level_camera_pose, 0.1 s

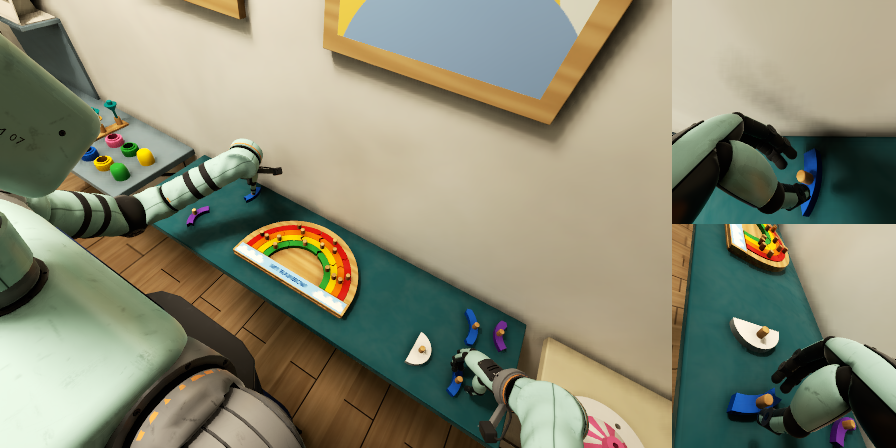R 307 663 180, 0 100 0, -23 0 97, 27, tips 12 20 105, 20 59 106, 5 58 106. L -195 660 696, 0 100 0, 30 0 -95, 26, tips 12 -20 105, 21 -59 106, 5 -59 105. Base. Camera 707, 6 76 65, 100 -8 0
R577666295500600500477500597027t500500500i500500500m500500500 L451665424500600500530500405026t500500500i500500500m500500500 B500500500

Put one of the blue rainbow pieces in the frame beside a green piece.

L451665425500600500530501405026
